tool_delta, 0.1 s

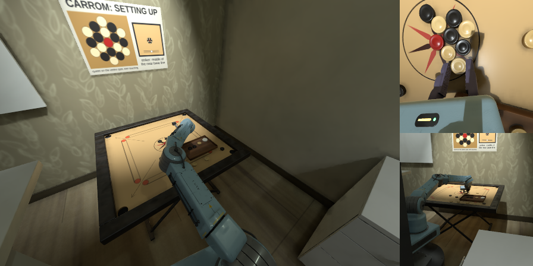R -177 597 792, -50 80 33, 55 0 84, 30. Base. Camera 1128, 0 56 83, 100 0 0

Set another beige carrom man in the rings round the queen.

R496500508500500500494 B500500500
